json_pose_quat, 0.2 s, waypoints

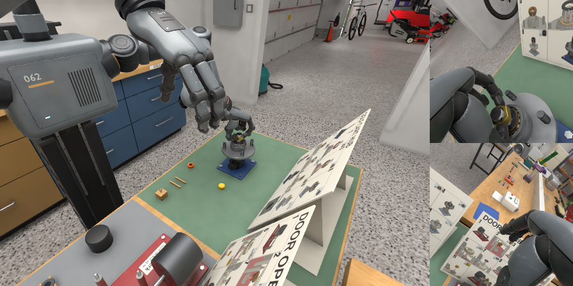R 610 21 405, 0 0 -100, 100 0 0, 96, tips 17 -13 122, 29 106 123, 6 107 125, -18 107 121. L 506 348 129, 1 2 -100, -31 -95 -2, 12, tips 16 -26 107, 26 -65 109, 6 -45 64, -13 -42 57. Camera 843 -201 554, -52 64 -57, 78 63 0
{"right": {"position": [0.610, 0.021, 0.405], "rotation": [0.000, -0.707, -0.707, 0.000], "gripper": 0.096, "thumb": [0.017, -0.013, 0.122], "index": [0.029, 0.106, 0.123], "middle": [0.006, 0.107, 0.125], "ring": [-0.018, 0.107, 0.121]}, "left": {"position": [0.506, 0.348, 0.129], "rotation": [0.011, -0.987, 0.158, -0.001], "gripper": 0.012, "thumb": [0.016, -0.026, 0.107], "index": [0.026, -0.065, 0.109], "middle": [0.006, -0.045, 0.064], "ring": [-0.013, -0.042, 0.057]}}

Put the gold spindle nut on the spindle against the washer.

{"right": {"position": [0.611, 0.021, 0.404]}, "left": {"position": [0.505, 0.347, 0.123], "gripper": 0.000, "thumb": [0.017, -0.029, 0.106], "index": [0.025, -0.058, 0.107]}}
